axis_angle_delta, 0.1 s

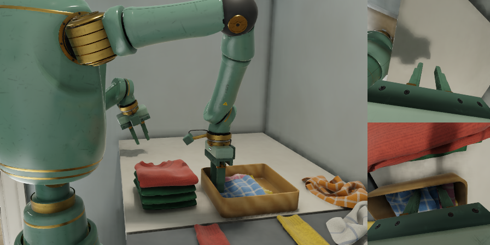R 363 -330 827, -5 -4 -100, 40 91 -6, 42. L 360 92 862, 35 -2 -94, 89 -30 34, 30. Base. Camera -233 -977 1222, 58 78 -24, 81 -59 1

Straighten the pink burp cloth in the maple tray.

right position: -0.1 -0.2 0.0; rotation: -1.00 -0.02 0.00 0.5; gripper: 3.9
left position: 0.0 0.0 0.0
base: 0.0 0.0 0.0
